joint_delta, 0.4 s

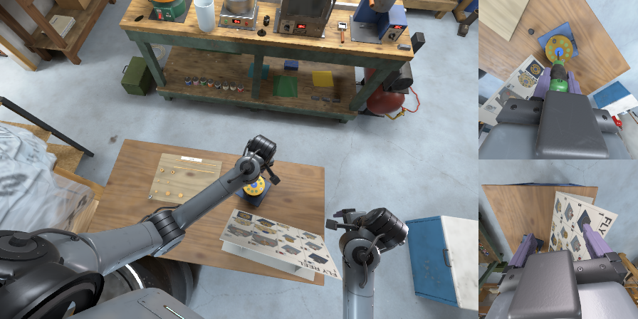R joints 1 16 -19 113 40 -114 40, 401 -246 327, 0 0 -100, -86 -51 0, 94. L joints 13 -2 -25 85 19 -98 57, 477 96 261, 0 1 -100, 77 -63 -1, 32. Torso joints 783. Base. Camera 210 27 1041, 33 18 -93, 47 -88 0

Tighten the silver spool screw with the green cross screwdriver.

L500497499493500506501494
